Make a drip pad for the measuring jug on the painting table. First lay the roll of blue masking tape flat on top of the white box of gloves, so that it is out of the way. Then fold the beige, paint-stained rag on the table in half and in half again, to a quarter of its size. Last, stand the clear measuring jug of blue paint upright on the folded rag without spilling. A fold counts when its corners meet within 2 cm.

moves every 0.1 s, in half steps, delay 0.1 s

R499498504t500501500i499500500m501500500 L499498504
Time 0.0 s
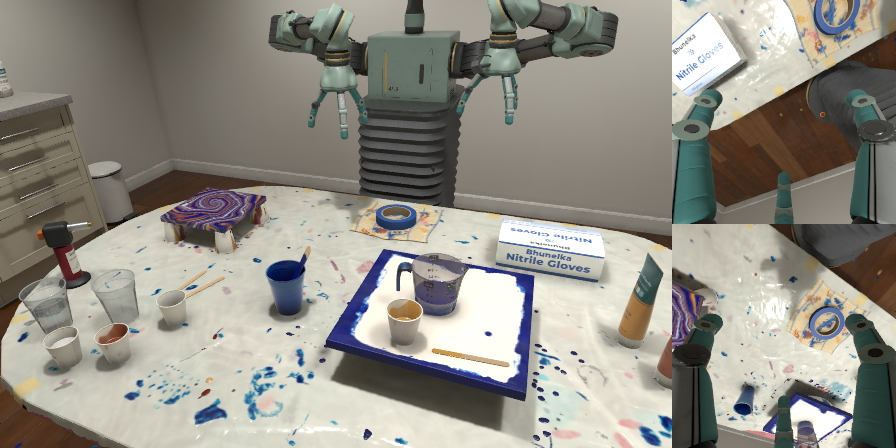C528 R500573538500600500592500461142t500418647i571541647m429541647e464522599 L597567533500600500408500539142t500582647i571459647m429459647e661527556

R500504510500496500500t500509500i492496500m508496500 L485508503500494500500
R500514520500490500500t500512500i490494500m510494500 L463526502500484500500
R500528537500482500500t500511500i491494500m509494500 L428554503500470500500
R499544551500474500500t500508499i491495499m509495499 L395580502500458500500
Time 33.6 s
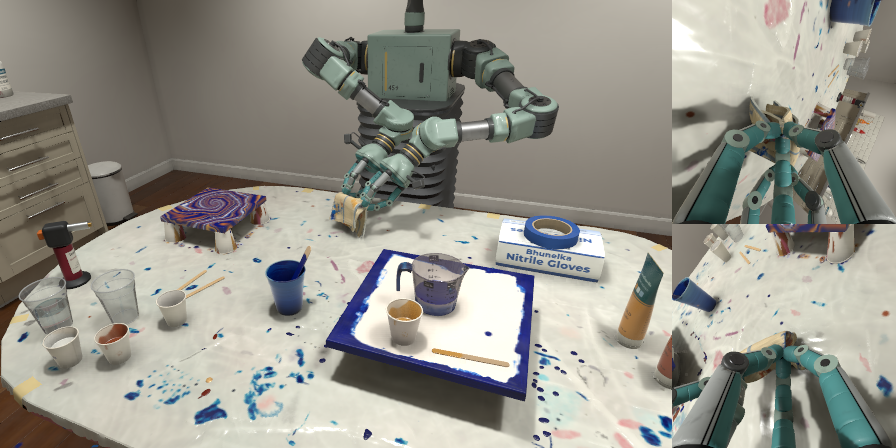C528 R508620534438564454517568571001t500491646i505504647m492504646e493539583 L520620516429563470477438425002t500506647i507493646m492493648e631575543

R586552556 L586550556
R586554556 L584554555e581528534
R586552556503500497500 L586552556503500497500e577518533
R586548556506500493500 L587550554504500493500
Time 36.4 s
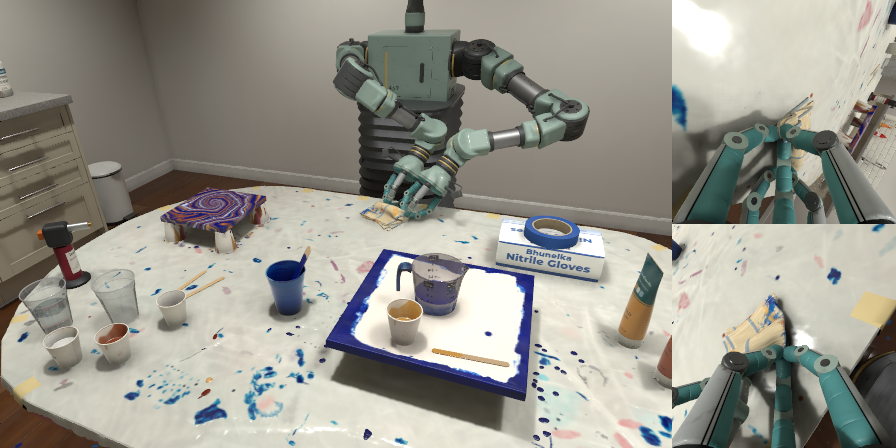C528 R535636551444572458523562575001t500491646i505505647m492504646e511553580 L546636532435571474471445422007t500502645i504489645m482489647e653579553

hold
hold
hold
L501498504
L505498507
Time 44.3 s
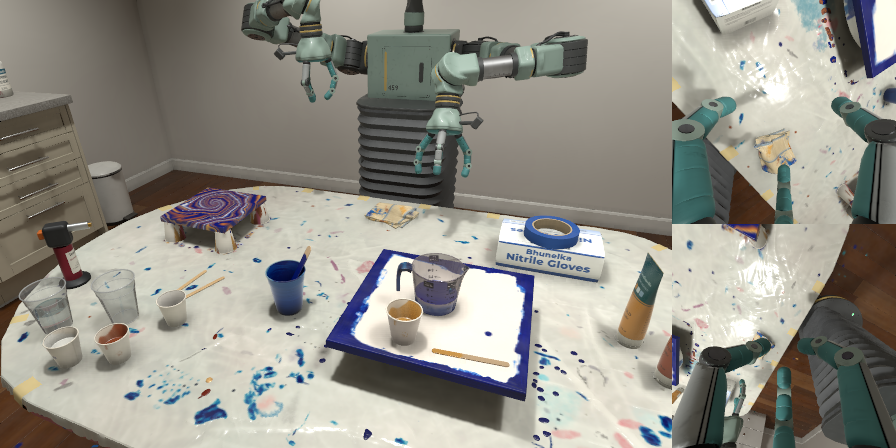C528 R486560566504600494546503589036t500474647i523513647m478513647e441515625 L562599517488593465470463412117t500567647i558466646m443467647e639537543

L500498502
L497498503502502502500
L490500506503506503500e496498499
L481502510507514506500e496500499
L472502514508520508500e492500498
L463500519512528511500e497510497
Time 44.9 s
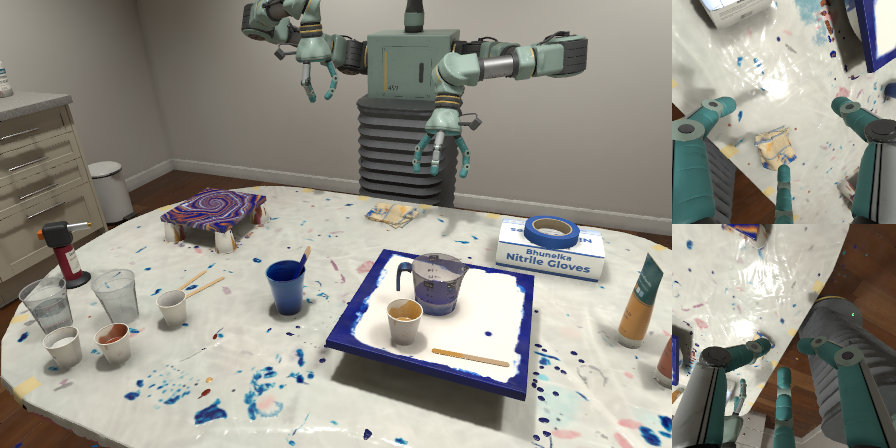C528 R486560566504600494546503589036t500474647i523513647m478513647e442515625 L560599518484593468466465413117t500567647i558466646m443467647e639537543

L452498522515534516500e495510497
L442496524516542522500e493514496
L430490528516546528500e495514497
L423480526515548536500e495518497
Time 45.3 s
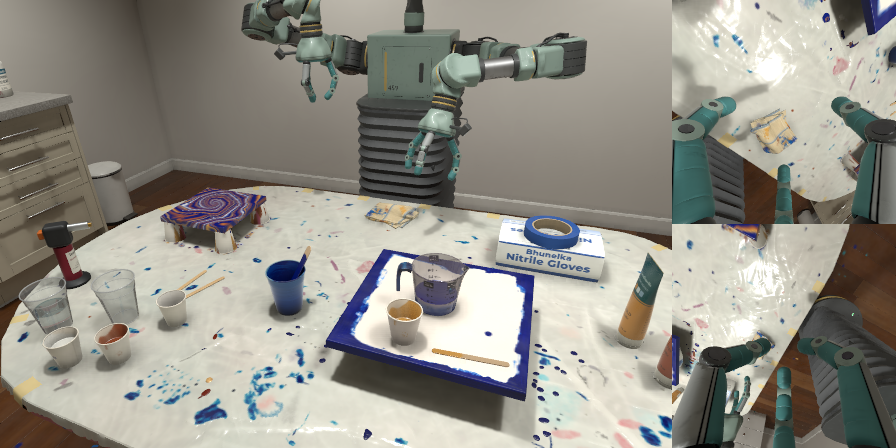C528 R486560566504600494546503589036t500474647i523513647m478513647e442515625 L551599521470593480453467418117t500567647i558466646m443467647e639538543

L414468526513550544500e497520497
L409454521509548553500e498524498
L403438512503546562500e499526496
Re499502494 L404422500497540569500e498528498
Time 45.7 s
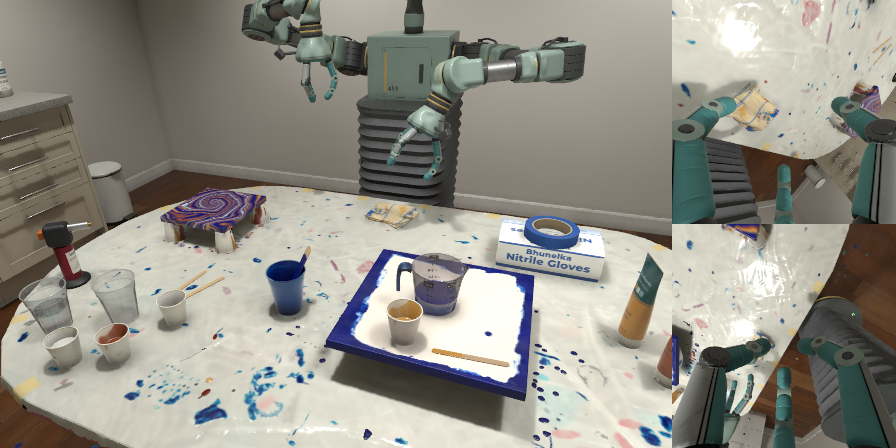C528 R486560566504600494546503589036t500474647i523513647m478513647e442515625 L537594525445583496442458430117t500567647i558466646m443467647e638541542

L405404483492532576500e498526498
L414394465485522581500e497530497
Re501506496 L423380440478510583500e497532497
Re501500494 L438368417472496584500e497532497
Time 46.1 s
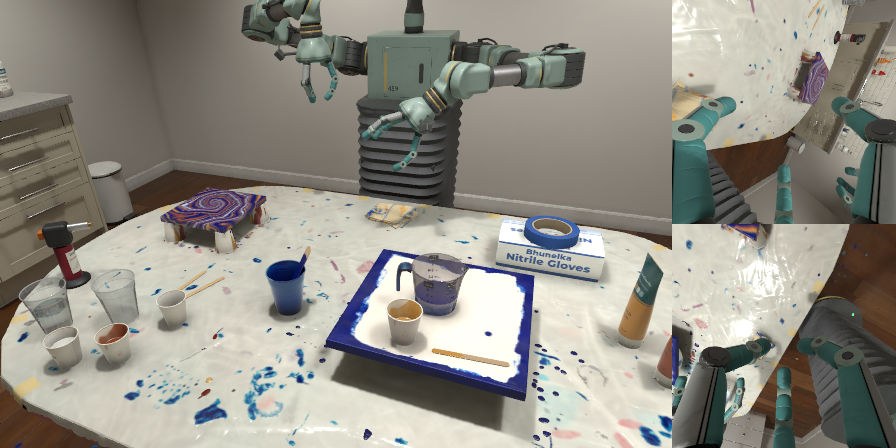C528 R485560566504600494546503589036t500474647i523513647m478513647e441515625 L522578521417555502454433442118t500567647i558466646m443467647e638545542

Re501502494 L460366393466482581500e497532497
L483370371463468576500e497536497
L508378350461454567500e495532497
L532394335463442557500e493532496
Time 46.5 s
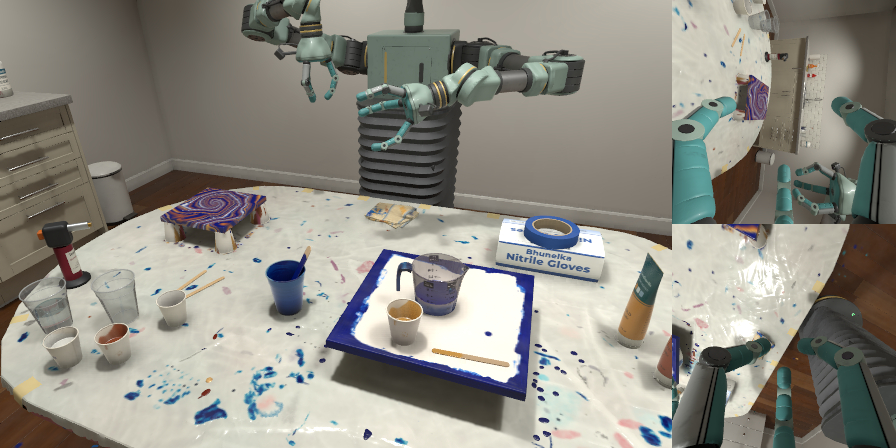C528 R486560566504600494546503589036t500474647i523513647m478513647e441515625 L517558502403517485492412454118t500567647i558466646m443467647e638549542

Re503500497 L552414325464432545500e490532498
L569438325466426534500e484532497
L578460329469420520500e479526495
L580484341474420507500e469526493
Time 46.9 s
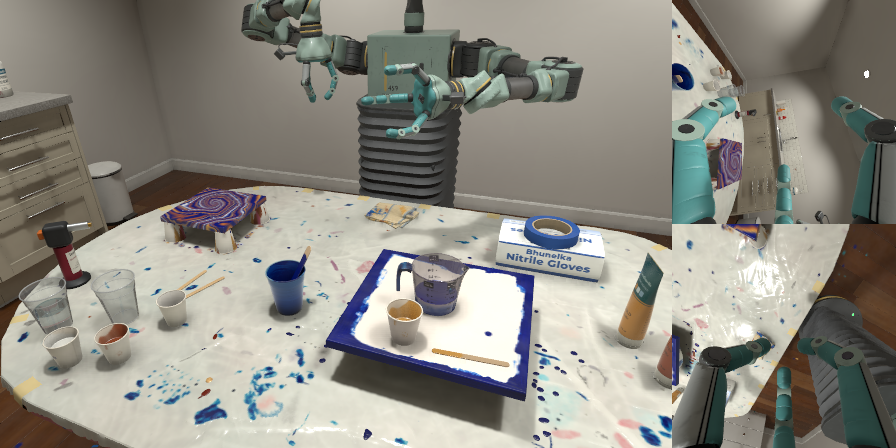C528 R486560566504600494546503589036t500474647i523513647m478513647e441515625 L527546474414492450524406475118t500567647i558466646m443467647e637552541

L576502357479422493500e461522491
L568520376485428482500e455514490
L559532396489434475500e449514489
L549538415492440472500e449506491
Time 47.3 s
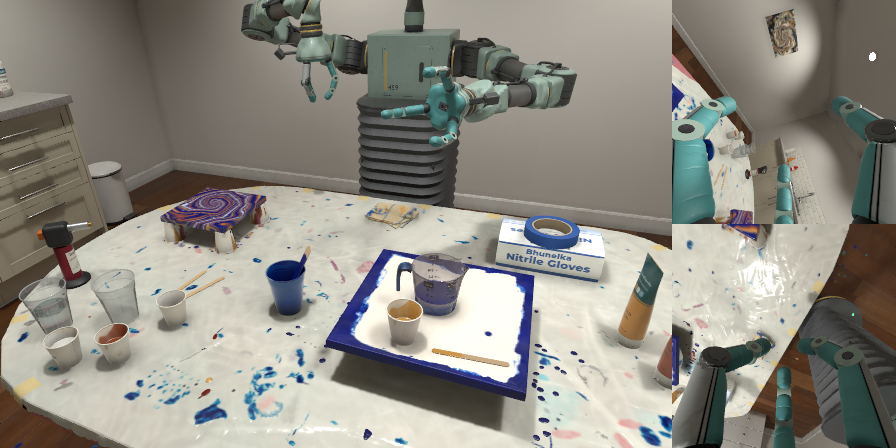C528 R486560566504600494546503589036t500474647i523513647m478513647e441515625 L539547452438489422525403494118t500567647i558466646m443467647e632555540

L539538433495448468500e445508490
L532536448499456469500
L527532461500462471500
L520528472501470476500
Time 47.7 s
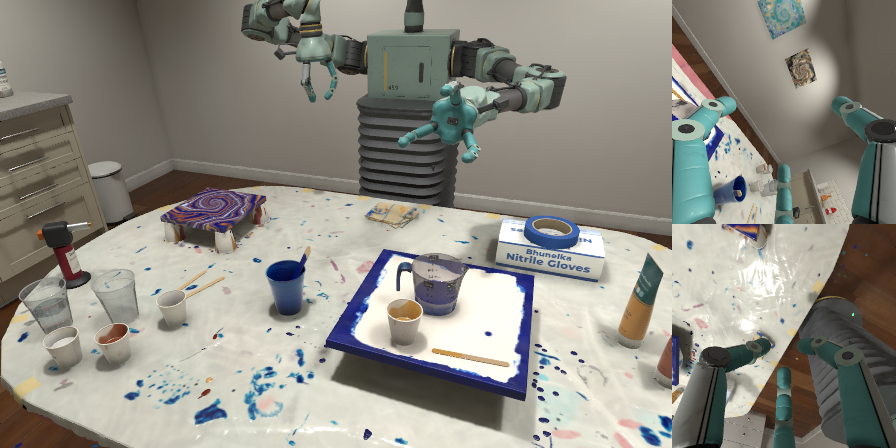C528 R486560566504600494546503589036t500474647i523513647m478513647e441515625 L545554442458496409509400500118t500567647i558466646m443467647e626555539

L516520481500478480500e470502498
L510512490501486486500e474504496
hold
hold
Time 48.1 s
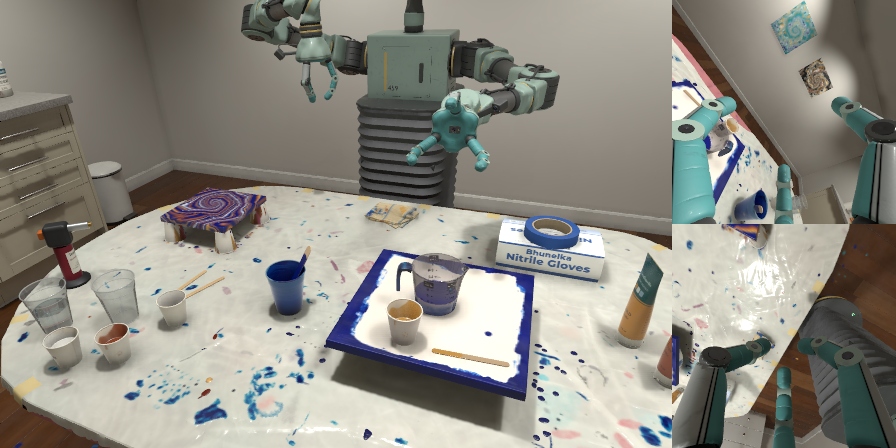C528 R485560566504600494546503589036t500474647i523513647m478513647e441515625 L548557439467500405500400500118t500567647i558466646m443467647e623555539

hold
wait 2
R500502502 L500502502
R500512502e501516496 L500510502e490518500
R500526502e501532496 L502526502e492532500
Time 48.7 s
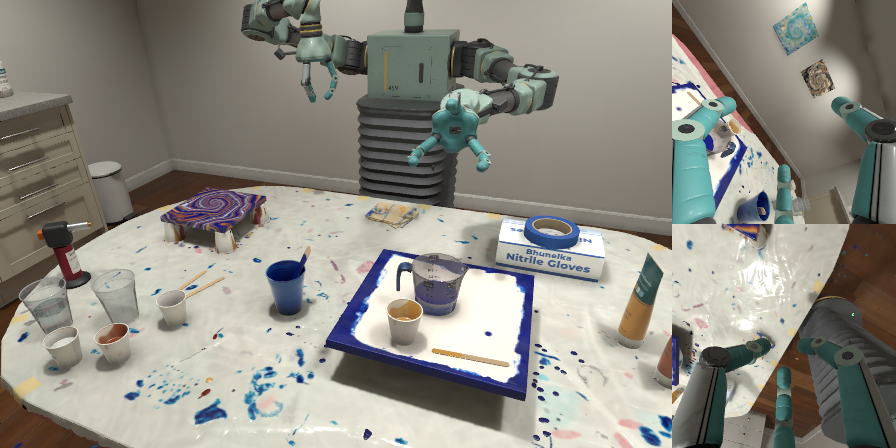C528 R485560566504600494546503589036t500474647i523513647m478513647e441515625 L548557439468500405500400500118t500567647i558466646m443467647e623556539

R502542502e501548496 L501540504e492548500
R502556502e501558496 L501556504e492558500
R502564502e499566496 L501564504e492566500
R500564502e499564496 L502564502e492564500
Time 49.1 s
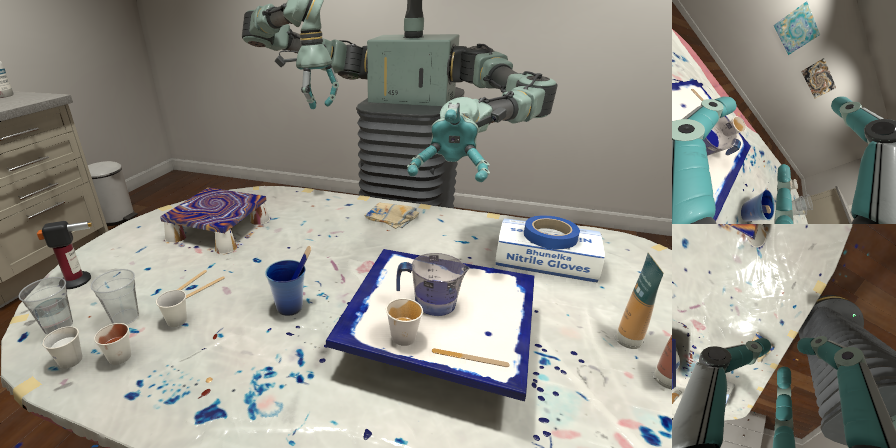C528 R486567566504600494546503589036t500474647i523513647m478513647e441523625 L548564439468500405500400500118t500567647i558466646m443467647e623563539

R499558504e501560496 L502556502e490560500
R500554502e501558496 L500552502e490556500
R501550504e503556497 L499548504e490554500
R502552502e503558497 L499550504e492558500
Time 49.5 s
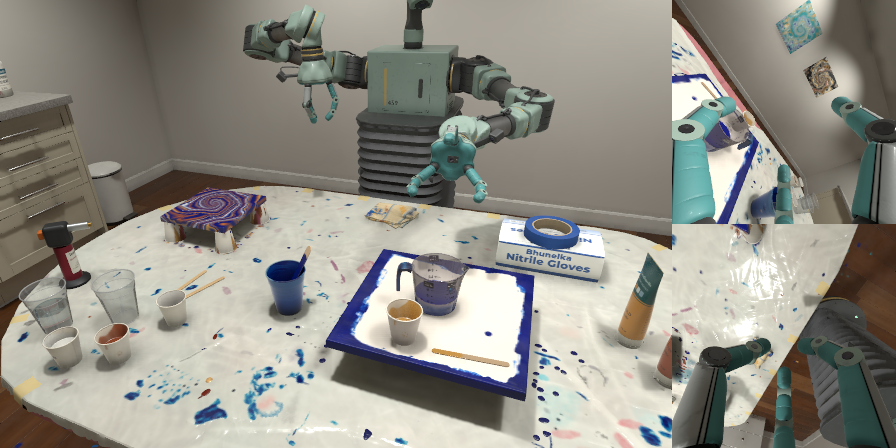C528 R485576566504600494546503589036t500474647i523513647m478513647e441532625 L548574439468500405500400500118t500567647i558466646m443467647e623572539

R502554502e503560497 L501554504e492560498
R502556502e503562497 L502556502e492562500
R502560502e501564496 L502560502e492564500
R502556502e501562496 L502554502e492560500
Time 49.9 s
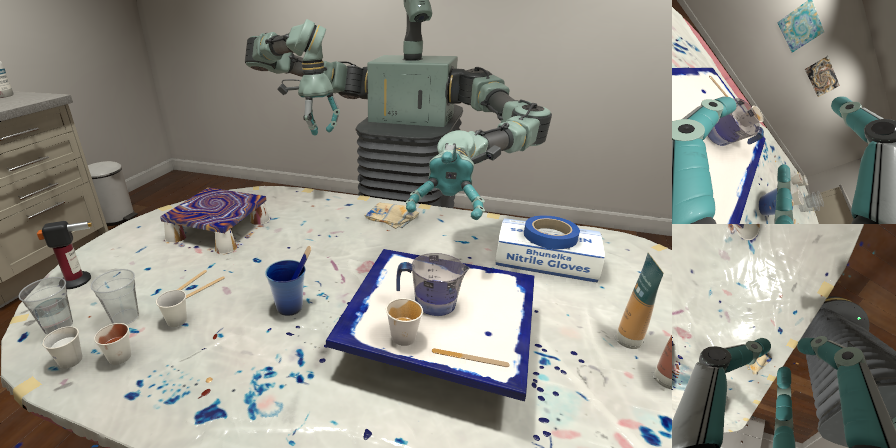C528 R485585566504600494546503589036t500474647i523513647m478513647e441541625 L548582439468500405500400500118t500567647i558466646m443467647e623581539

R500554502e501560496 L499554504e492558500
R500554502e501558496 L499552504e492558500
R500552502e503556497 L499550504e492556498
R502556502e503560497 L502554502e492560498
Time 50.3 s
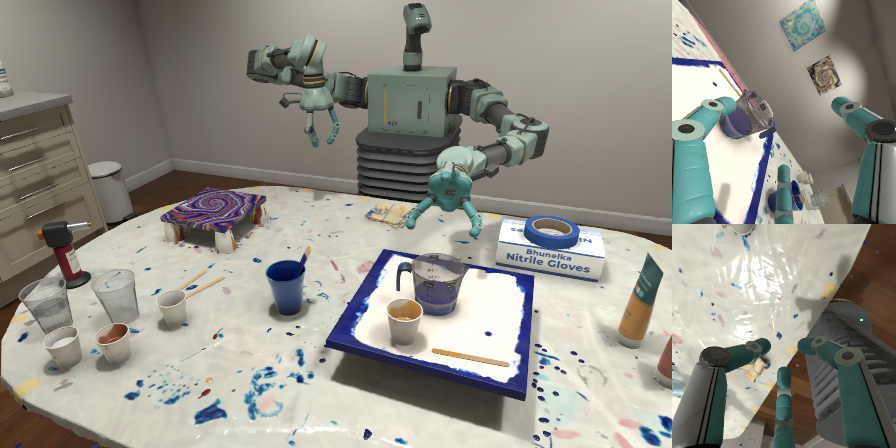C528 R485594566504600494546503589036t500474647i523513647m478513647e441550624 L548591439468500405500400500118t500567647i558466646m443467647e622590539

R502554502e503560497 L502552502e492560498
R502548502e505556497 L502548502e492556498
R500534502e505544497 L502534502e492544498
R500520502
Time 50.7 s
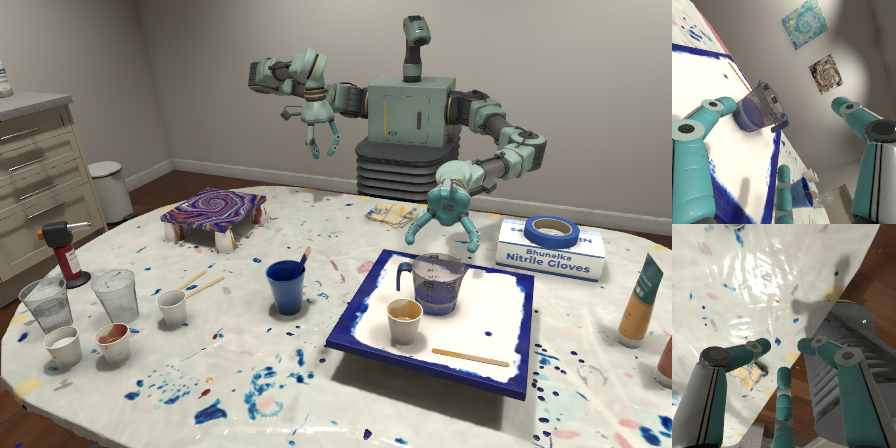C528 R486602566504600494546503589036t500474647i523513647m478513647e441558625 L548599439468500405500400500118t500567647i558466646m443467647e623598539

hold
hold
hold
hold
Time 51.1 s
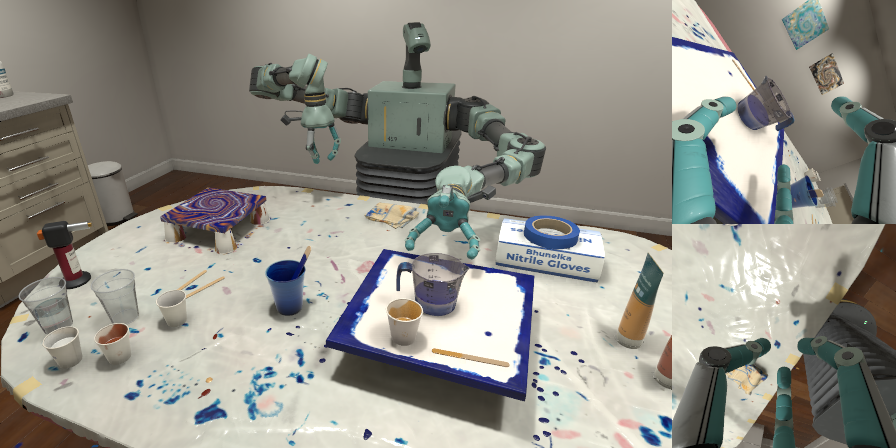C528 R485604566504600494546503589036t500474647i523513647m478513647e441559625 L548601439468500405500400500118t500567647i558466646m443467647e623599539

hold
L494502478
L487502456500498500500
L480504430
L477504419
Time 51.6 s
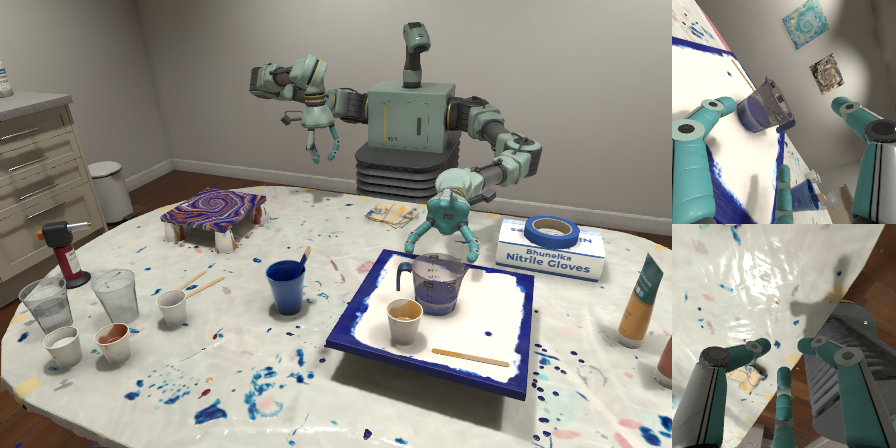C528 R485604566504600494546503589036t500474647i523513647m478513647e441560625 L546602434468500405500400500118t500567647i558466646m443467647e617599538

L478504422
L482502433
L486498450498498500500
L492496470
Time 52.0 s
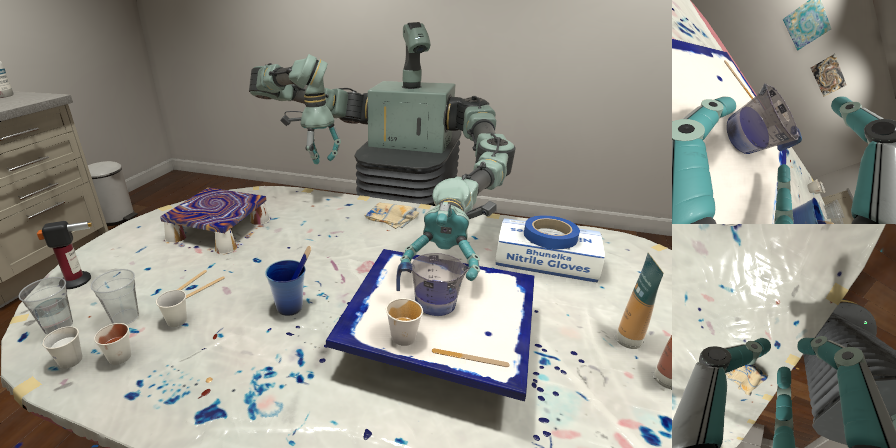C528 R485604566504600494546503589036t500474647i523513647m478513647e441560625 L543602422469500405500400500118t500567647i558466646m443467647e598599539

L497502487500498500500e385500528
Le427502523
hold
hold
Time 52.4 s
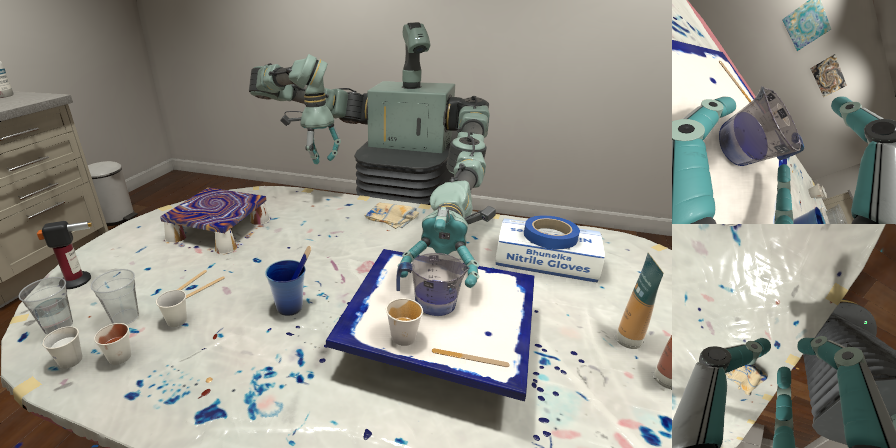C528 R485604566504600494546503589036t500474647i523513647m478513647e441560625 L542603419469500405500400500118t500567647i558466646m443467647e584599542

L507498508
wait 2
R502498502
Lt500488501i503498500m496498500
Lt500485502
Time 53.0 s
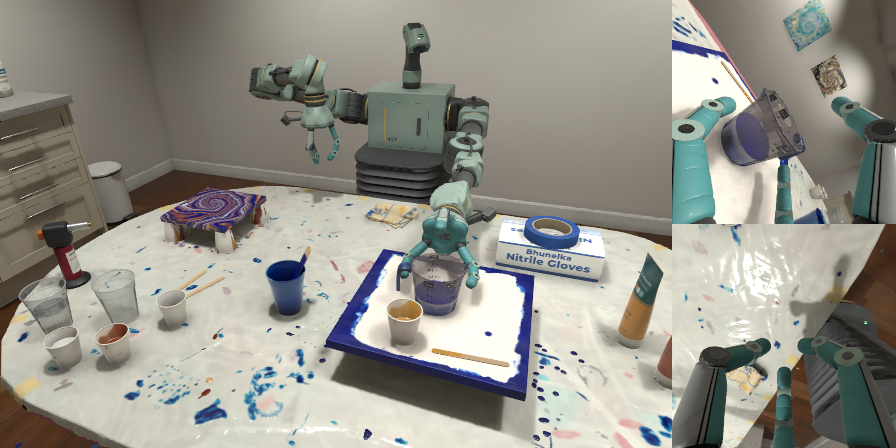C528 R485604566504600494546503589036t500474647i523513647m478513647e441560625 L542603419469500405500400500117t500565647i558466646m442466647e583599542

hold
Lt500482499i503499500m496498500
Lt500482498i503499500
Lt500483498i503499500m497498500
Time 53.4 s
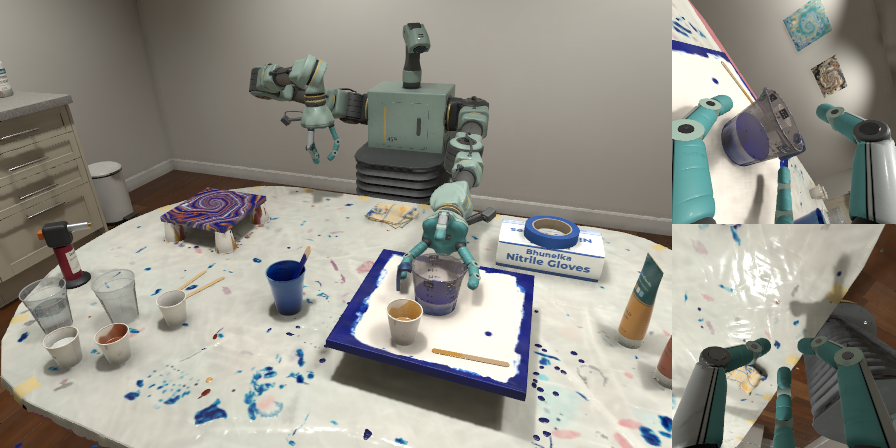C528 R485604566504600494546503589036t500474647i523513647m478513647e441560625 L542603419469500405500400500109t500542648i562464647m437464647e583599542

Lt500485497i502498500
L504496509t500487498
Lt500488498i501499500
Lt500489498
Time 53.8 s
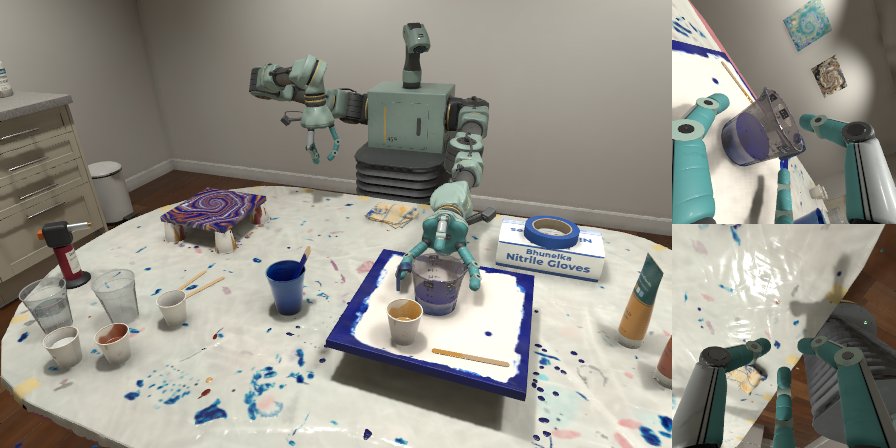C528 R485604566504600494546503589036t500474647i523513647m478513647e441560625 L542603419469500405500400500100t500525645i565462646m435463647e583599542

Lt500489498
Lt500489497
Lt500490497
Lt500490497
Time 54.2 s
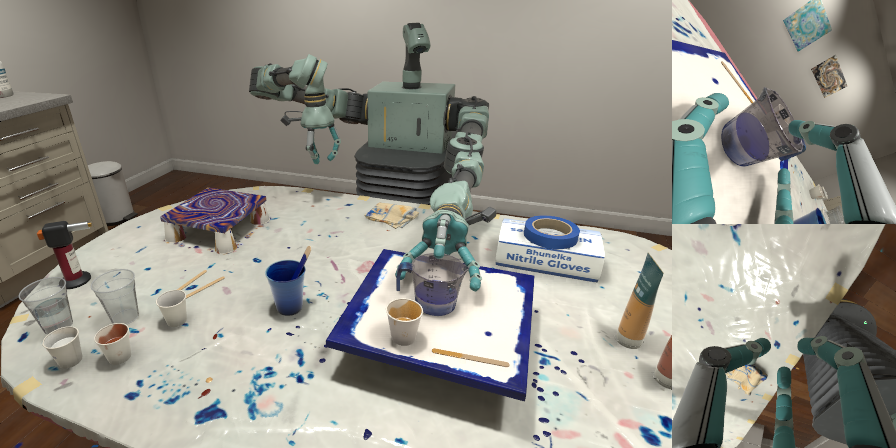C528 R485604566504600494546503589036t500474647i523513647m478513647e441560625 L542603419469500405500400500092t500511642i565462646m435463647e583599542

Lt500490497
Lt500491497
Lt500491497
Lt500493499
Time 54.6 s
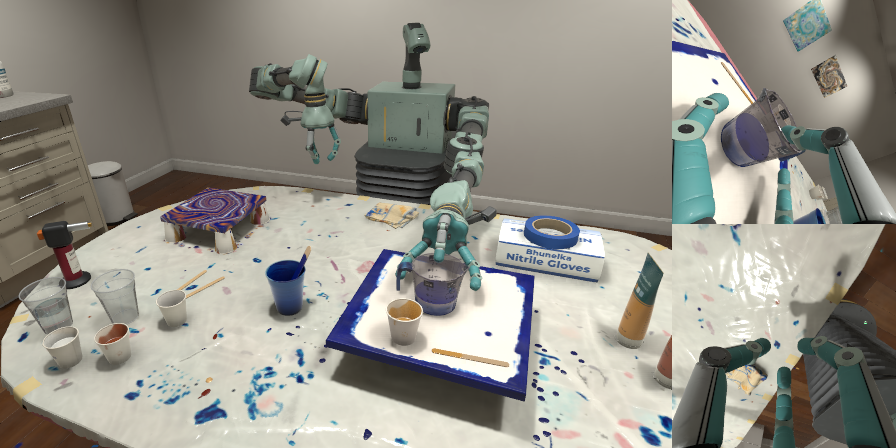C528 R485604566504600494546503589036t500474647i523513647m478513647e441560625 L543603419469500405500400500085t500501639i565462646m435463647e583599542

Lt500493499
Lt500493498
Lt500492497
Lt500492496
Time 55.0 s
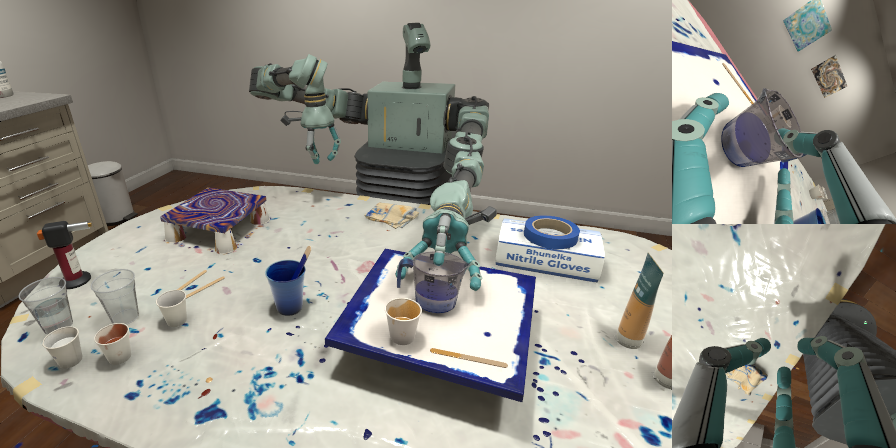C528 R485604566504600494546503589036t500474647i523513647m478513647e441560625 L543603419469500405500400500088t500495638i565462646m435463647e583599542

Lt500499501i494504501m505503501
Lt500503502i489506503m511506503
Lt500497495i489506503
Lt500494493i489506502m511506502
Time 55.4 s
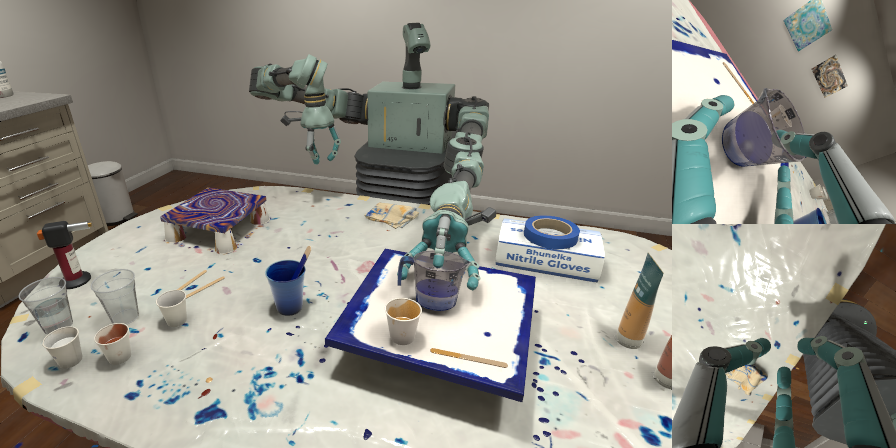C528 R485604566504600494546503589036t500474647i523513647m478513647e441560625 L542603419469500405500400500076t500493638i557467649m443467649e583599542

Li489506501m511506501
Lt500498497i489506501m511506501
Li490506500m511506500
Li490507500m509505500
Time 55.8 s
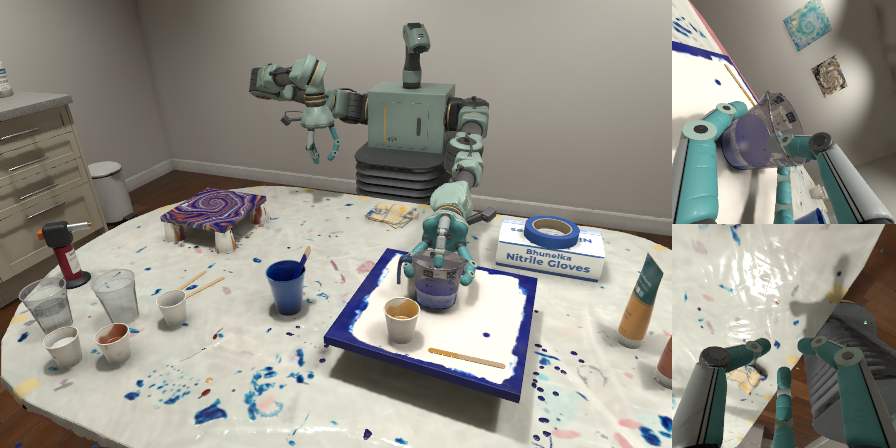C528 R485604566504600494546503589036t500474647i523513647m478513647e441560625 L542603419469500405500400500062t500488632i545474650m455473650e583599542

Li490507499m510506499
Lm510507500
Li489505499
Lm511504500
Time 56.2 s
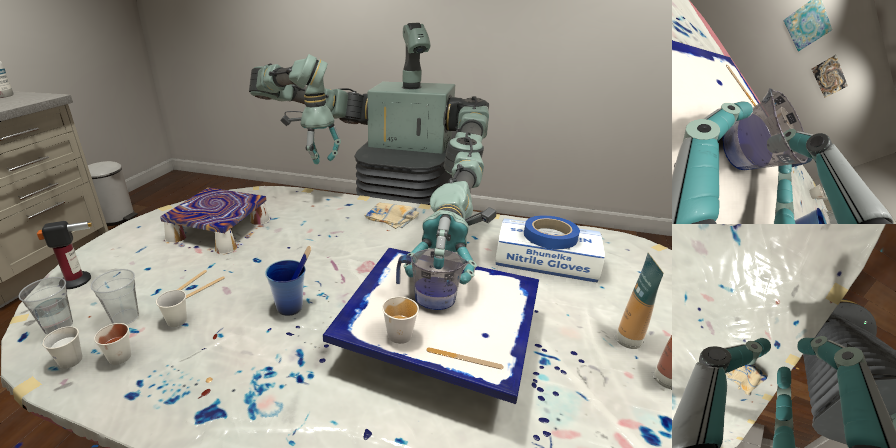C528 R485604566504600494546503589036t500474647i523513647m478513647e441560625 L542603419469500405500400500059t500488631i544477650m456477650e583599542

Li489503500
hold
hold
hold
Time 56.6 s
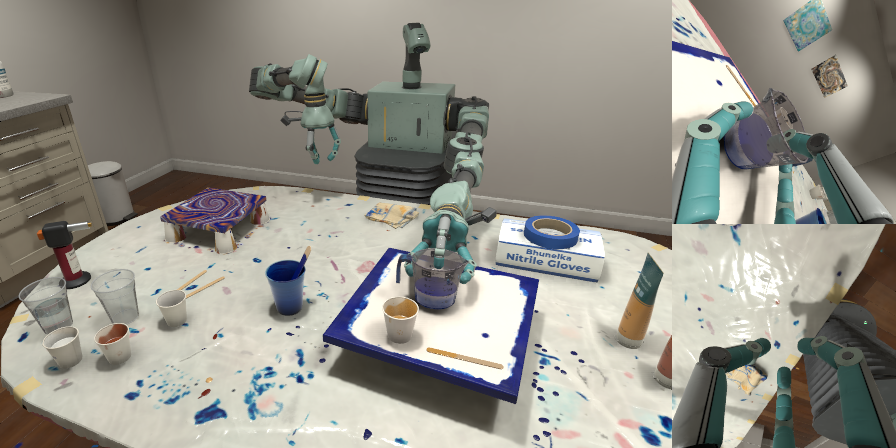C528 R485604566504600494546503589036t500474647i523513647m478513647e441560625 L543603419469500405500400500058t500488631i544477650m456477650e583599542

L504474511498500502500e533494491
L506470518502500500500e570488478
L510470531507502497500e609484470
L512472548513504497500
L513470564513508495500
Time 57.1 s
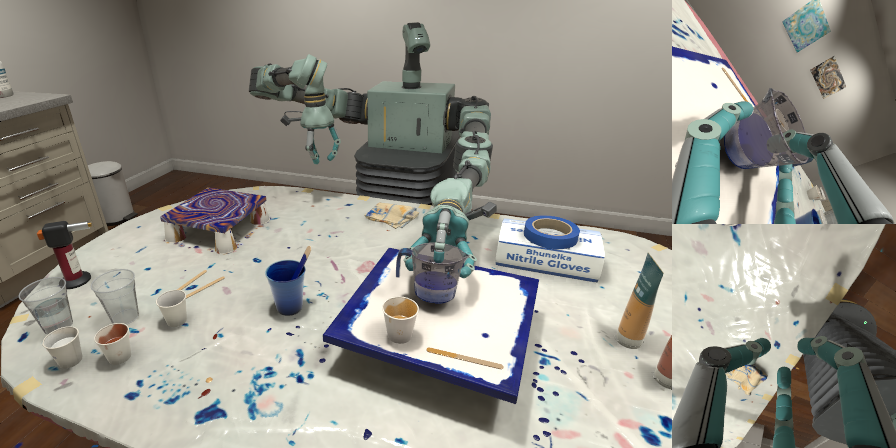C528 R485604566504600494546503589036t500474647i523513647m478513647e441560625 L543600421470501405500400499058t500488631i544477650m456477650e597596539

L506476585511516496500
L502486605507522495500
L500494623505528497500
L500496639504532499500
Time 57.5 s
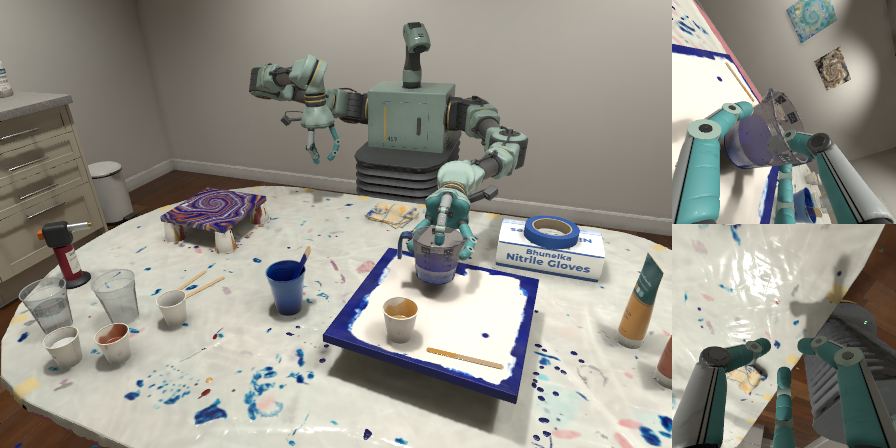C528 R485604566504600494546503589036t500474647i523513647m478513647e441560625 L544597432463507407497400494058t500488631i544477650m456477650e618593538

L500496651502534498500
L498496657502536498500
L498496659502538498500
L496496659502538500500
